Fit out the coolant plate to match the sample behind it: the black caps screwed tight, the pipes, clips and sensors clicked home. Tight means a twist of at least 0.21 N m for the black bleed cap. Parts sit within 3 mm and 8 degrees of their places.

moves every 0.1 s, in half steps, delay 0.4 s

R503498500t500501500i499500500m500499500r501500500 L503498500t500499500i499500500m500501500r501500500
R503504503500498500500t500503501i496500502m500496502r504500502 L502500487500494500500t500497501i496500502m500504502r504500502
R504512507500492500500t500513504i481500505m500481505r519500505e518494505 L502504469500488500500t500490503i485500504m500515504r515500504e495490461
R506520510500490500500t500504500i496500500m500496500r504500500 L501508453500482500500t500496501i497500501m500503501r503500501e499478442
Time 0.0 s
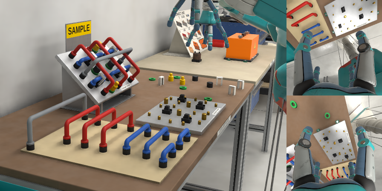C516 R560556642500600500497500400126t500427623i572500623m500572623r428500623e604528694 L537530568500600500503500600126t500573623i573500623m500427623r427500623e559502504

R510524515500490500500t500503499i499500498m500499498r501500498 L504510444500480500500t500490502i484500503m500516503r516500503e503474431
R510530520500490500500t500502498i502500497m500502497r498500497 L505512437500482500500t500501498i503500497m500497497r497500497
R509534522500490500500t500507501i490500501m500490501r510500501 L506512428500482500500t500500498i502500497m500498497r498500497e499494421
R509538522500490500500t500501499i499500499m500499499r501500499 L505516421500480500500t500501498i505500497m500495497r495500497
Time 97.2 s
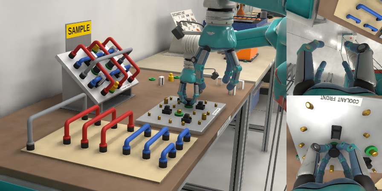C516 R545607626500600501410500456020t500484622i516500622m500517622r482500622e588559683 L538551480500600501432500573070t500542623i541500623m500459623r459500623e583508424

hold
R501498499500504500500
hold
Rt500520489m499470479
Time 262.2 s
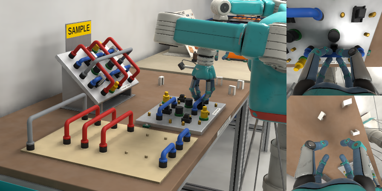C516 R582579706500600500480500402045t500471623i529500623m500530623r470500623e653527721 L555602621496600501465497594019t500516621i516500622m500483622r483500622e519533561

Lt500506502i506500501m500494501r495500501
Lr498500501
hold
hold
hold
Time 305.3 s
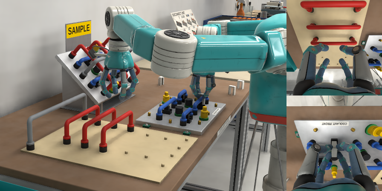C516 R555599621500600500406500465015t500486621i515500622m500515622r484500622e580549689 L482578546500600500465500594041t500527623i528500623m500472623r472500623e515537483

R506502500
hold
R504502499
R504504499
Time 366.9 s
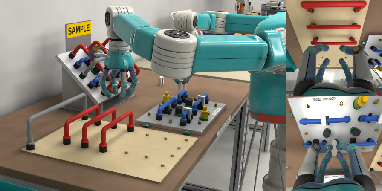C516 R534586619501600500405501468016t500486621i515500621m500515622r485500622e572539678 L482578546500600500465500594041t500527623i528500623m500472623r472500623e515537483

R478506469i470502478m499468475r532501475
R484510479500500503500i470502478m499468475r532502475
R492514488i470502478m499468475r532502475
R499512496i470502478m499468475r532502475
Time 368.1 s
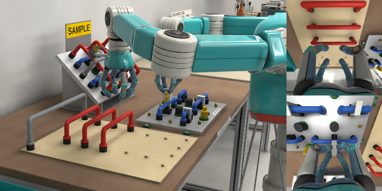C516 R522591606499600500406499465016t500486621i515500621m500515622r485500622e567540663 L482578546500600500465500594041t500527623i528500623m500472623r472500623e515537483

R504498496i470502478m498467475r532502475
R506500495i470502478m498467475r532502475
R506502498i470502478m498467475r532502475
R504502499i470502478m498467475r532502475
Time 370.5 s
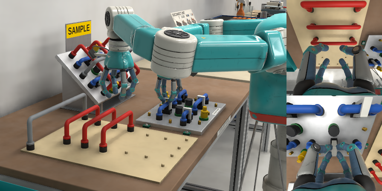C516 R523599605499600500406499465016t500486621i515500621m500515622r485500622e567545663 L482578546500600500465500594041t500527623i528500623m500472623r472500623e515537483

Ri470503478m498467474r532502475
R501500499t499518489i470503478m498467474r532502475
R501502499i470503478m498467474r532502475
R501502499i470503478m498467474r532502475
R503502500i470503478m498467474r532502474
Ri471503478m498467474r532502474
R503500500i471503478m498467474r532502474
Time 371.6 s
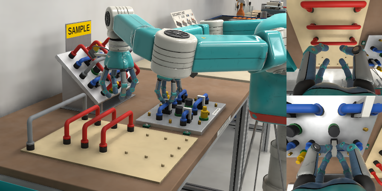C516 R523600605499600500406499465016t500486621i515500621m500515622r485500622e567546663 L482578546500600500465500594041t500527623i528500623m500472623r472500623e515537483

R503504500t499518489i471503479m498467474r532503475
R501504499t499518489i471503479m498467474r532503475
R503506500t499518489i471503479m498467474r532503475
Rt499518489i471503479m498467474r532503475
R503508500t499518489i471503479m498467474r532503475
Rt499518489i471503479m498467474r532503475e499500499
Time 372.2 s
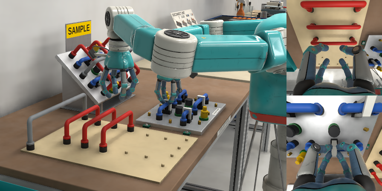C516 R523600606499600500407499465016t500486621i515500621m500515622r485500622e568546663 L482578546500600500465500594041t500527623i528500623m500472623r472500623e515537483

Rt499518489i471503479m497467474r533503475
Rt499518489i471503479m497467474r533503475
Rt499518489i471503479m497467474r533503475
Rt499518489i471503479m497467474r533503475
Rt499518489i471503479m497467474r533503475
Rt499518489i471503479m497467474r533503475
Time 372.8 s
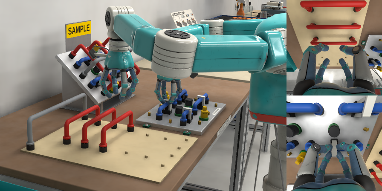C516 R523600606499600500406499465016t500486621i515500621m500515622r485500622e567546663 L482578546500600500465500594041t500527623i528500623m500472623r472500623e515537483

R503506500t499518489i471503479m497467474r533503475
R501504499t499518489i471503479m497467474r533503475
Rt499518489i471503479m497467474r533503475
Rt499518489i471503479m497467474r533503475
R503502500t499518489i471503479m497467474r533503475
Rt499518489i471503479m497467474r533503475
Rt499518489i471503479m497467474r533503475
R503502497t499518489i471503479m497467474r533503475
Rt499518489i471503479m497467474r533503475
Rt499518489i471503479m497467473r533503474
Rt499518489i471503479m497467473r533503474
Rt499516491i474503482m497469477r530503478
Rt499510495i481504489m497476484r523503485
Rt499506497i487504493m496481489r518503489
Rt499503499i491504496m497485492r514503492
R501502499t499501499i495503497m497488493r512503494
R501500499t500501500i496503499m497490495r509503496
Rt500501500i497503499m497492496r508503496
R501498499t499500500i498503499m498493497r507502497
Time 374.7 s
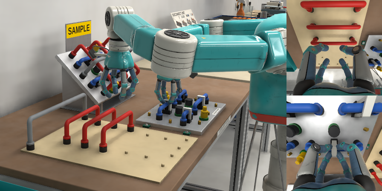C516 R523600605499600500406499465017t500484622i515500622m500515622r484500622e567546663 L482578546500600500465500594041t500527623i528500623m500472623r472500623e515537483

Ri498502499m498494498r506502498
R501496499i499502500m498495498r505502498
Ri499502500m498495498r505502498
R501496499i499502500m498495498r505502498
Ri499502499m498496498r504502498
Ri499502499m498496498r504502498
R503496500i499502499m498496498r504502498
Ri499502500m498496498r504502498
Ri499502500m498496498r504501498
Ri499502500m498496498r504501498
R501496499i499502500m498496499r504501499
Ri499502500m498496499r504501499
Ri498502500m498496499r504501499
Ri498502499m498496498r504501498
R501496499i499502499m498496498r504501498
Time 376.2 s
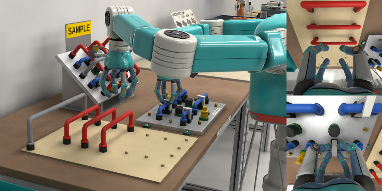C516 R523600606500600500406500465020t500483622i517500622m500517622r483500622e567545663 L482578546500600500465500594041t500527623i528500623m500472623r472500623e515537483

R501494499i499502499m498496498r504501498
Ri499502499m498496498r504501498
R501492499i499502499m498496498r504501498
Ri499501499m498496498r504501498
R501494499500500500500i498501500m498496498r504501498
Ri498501500m498496498r504501498
Ri498501500m498496499r504501499
Ri498501500m498496499r504501499
Ri498501499m498496498r504501498
Ri498501499m498496498r504501498
Ri499501499m498496498r504501498
R501496499i499501499m498496498r504501498
Ri499501499m498496498r504501498
Ri498501499m498496498r504501498
Ri498501500m498496499r504501499
Ri499501500m499497499r503501499
Rm499499499r501500499
Rt500499500i501500500m500501500r499500500
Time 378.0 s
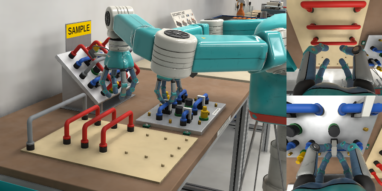C516 R523600605500600500406500465020t500483622i517500622m500517623r483500623e567545663 L482578546500600500465500594041t500527623i528500623m500472623r472500623e515537483

Rt500498500i502500500m500502500r498500500
Rt500496500i504500500m500503500r497500500
Rt500496500i505500500m500504500r496500500
Rt500496500i503500500m500504500r496500500
Rt500498500
R503498500t500498500i502500500m500503500r497500500
Rm500503500
Rt500499501r498500500
Rt500499501i502500501
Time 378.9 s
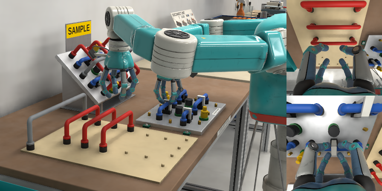C516 R523600605500600500406500465030t500477622i522500622m500521623r478500623e567545663 L482579546500600500465500594041t500527623i528500623m500472623r472500623e515537483

hold
R501494499
R501480499
R503460500
R506454516
R509460535
R509474553500494500500
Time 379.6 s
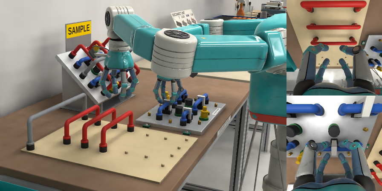C516 R523600605500600500406500465035t500475623i525500623m500525623r475500623e567545663 L482579546500600500465500594041t500527623i528500623m500472623r472500623e515537483

R510488566500488500500
R512496574500480500500
R515498577500470500500t500499500i501500500m500501500r499500500
R515498580501466499500
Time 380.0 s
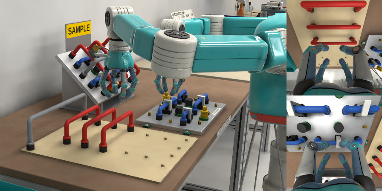C516 R524591612499600500407499463036t500475623i525500623m500525623r475500623e569541669 L482578546500600500465500594041t500527623i528500623m500472623r472500623e515537483

R515500583501466499500t500498500m500502500r498500500
R513498587500466500500t500499500i501500500m500501500r499500500
R516498590500466500500t500499500i501500500m500501500r499500500e544494562
R517500595500466500500m500501500r499500500
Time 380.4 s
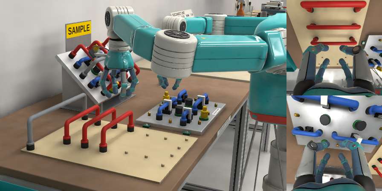C516 R527592629500600500416500446037t500475623i525500623m500525623r475500623e575542683 L482578546500600500465500594041t500527623i528500623m500472623r472500623e515537483

R518502596500466500500t500499500i501500500
R515502596500466500500m500501500r499500500
R512496599501464499500
R507494598501464499500
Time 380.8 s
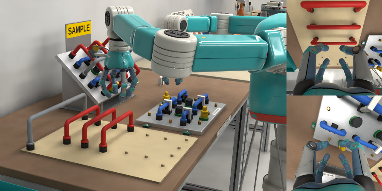C516 R530592648500600500432499426039t500474623i526500623m500526623r474500623e585541696 L482578546500600500465500594041t500527623i528500623m500472623r472500623e515536483

R500496599500466500500
R493498597500466500500
R487498594501466501500
R483498587501464501500
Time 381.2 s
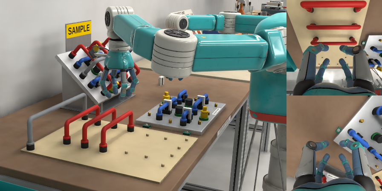C516 R533592669500600500454500411041t500473623i527500623m500527623r473500623e595541706 L482579546500600500465500594041t500527623i528500623m500472623r472500623e515536483

R480502587500464500500
R482504585500466500500
R485502583501466501500
R484500578503464500500
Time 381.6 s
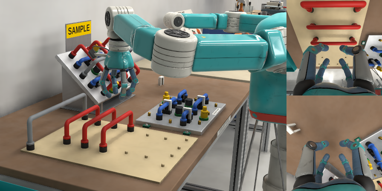C516 R531593687500600500474500403041t500473623i527500624m500527623r473500623e600541709 L482579546500600500465500594041t500527623i528500623m500472623r472500623e515536483

R484502573503464500500
R485510564501470501500
R488514556501476501500
R492522539500484500500
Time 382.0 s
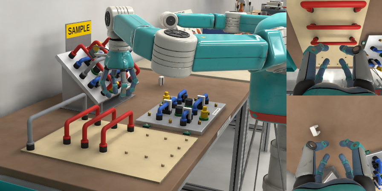C516 R527594706500600499500499400041t500473623i527500624m500527623r473500623e600541710 L482578546500600500465500594041t500527623i528500623m500472623r472500623e515536483

R494534521
R498536507
R499528501
R500518500
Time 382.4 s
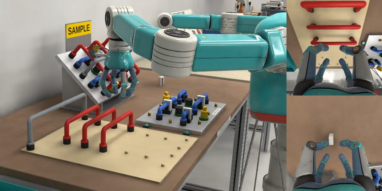C516 R524598720500600499521499402041t500473623i527500624m500527623r473500623e595543706 L482578546500600500465500594041t500527623i528500623m500472623r472500623e515536483

R501510499
R501504499
hold
hold
